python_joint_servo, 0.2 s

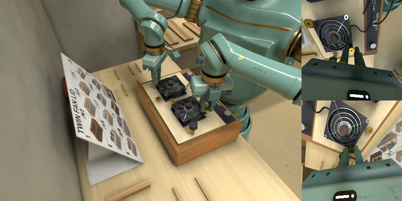R joints 127 35 -106 113 140 -97 -8, 440 -130 163, 0 1 -100, 93 36 1, 17. L joints 110 31 -86 112 141 -117 -10, 431 98 164, -1 0 -100, -75 66 0, 17. Torso joints 269. Base. Camera 844 323 660, -44 -55 -71, -74 67 -6
right.servo_j([2.225, 0.608, -1.856, 1.972, 2.440, -1.700, -0.140])
right.gripper.move(0.017)
left.servo_j([1.927, 0.546, -1.495, 1.952, 2.466, -2.048, -0.178])
left.gripper.move(0.017)
torso.move(0.269)
base.move(0.000, 0.000, 0.000)

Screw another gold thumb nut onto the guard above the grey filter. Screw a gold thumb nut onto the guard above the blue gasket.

right.servo_j([2.311, 0.581, -1.961, 1.964, 2.462, -1.608, 0.263])
right.gripper.move(0.000)
left.servo_j([1.841, 0.546, -1.392, 1.955, 2.488, -2.175, -0.576])
left.gripper.move(0.000)
